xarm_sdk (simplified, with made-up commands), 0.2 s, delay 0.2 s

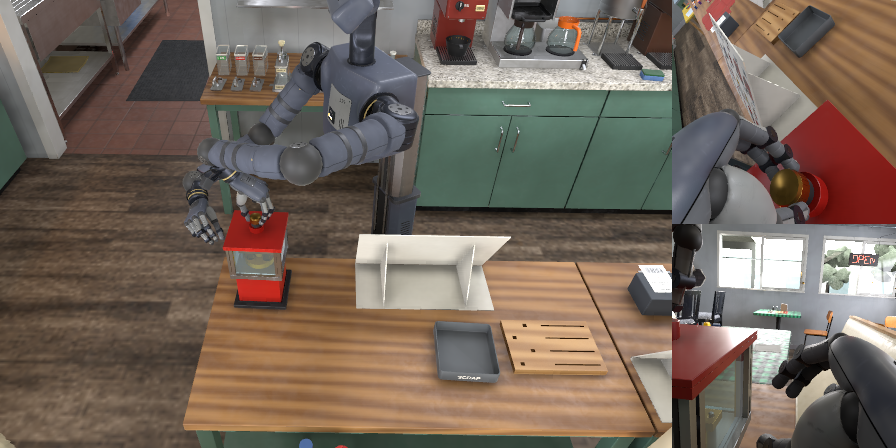R 546 55 982, -23 75 -62, 57 62 53, 41, tips 15 19 124, 24 75 125, 6 75 125, -10 40 66, -21 39 60. L 444 132 1076, 0 0 -100, 79 -61 0, 23, tips 16 -26 124, 24 -64 125, 5 -63 124, -10 -43 56, -22 -41 51. Base. Camera 759 1207 2000, -35 -67 -65, -89 46 1
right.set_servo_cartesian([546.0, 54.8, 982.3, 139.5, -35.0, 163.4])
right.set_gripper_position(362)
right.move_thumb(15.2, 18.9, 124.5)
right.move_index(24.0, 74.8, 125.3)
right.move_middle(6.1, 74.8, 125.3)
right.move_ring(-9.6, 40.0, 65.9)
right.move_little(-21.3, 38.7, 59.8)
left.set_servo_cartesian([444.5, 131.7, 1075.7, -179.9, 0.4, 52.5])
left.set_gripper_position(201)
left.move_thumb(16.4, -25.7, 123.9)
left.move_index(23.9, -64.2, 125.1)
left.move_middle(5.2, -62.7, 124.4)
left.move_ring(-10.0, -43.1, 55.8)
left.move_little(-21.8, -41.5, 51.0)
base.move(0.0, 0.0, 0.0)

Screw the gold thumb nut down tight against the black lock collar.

right.set_servo_cartesian([545.5, 54.7, 982.6, 139.5, -34.9, 163.5])
right.set_gripper_position(363)
right.move_thumb(15.2, 18.5, 124.4)
right.move_index(24.0, 75.3, 125.3)
right.move_middle(6.1, 75.3, 125.3)
right.move_ring(-9.6, 39.9, 65.8)
right.move_little(-21.3, 38.6, 59.8)
left.set_servo_cartesian([443.8, 131.2, 1074.4, -180.1, 0.1, 52.6])
left.set_gripper_position(256)
left.move_thumb(16.7, -21.8, 124.2)
left.move_index(24.1, -68.4, 125.3)
left.move_middle(5.1, -66.7, 124.6)
left.move_ring(-10.2, -43.3, 55.5)
left.move_little(-21.2, -40.7, 51.8)
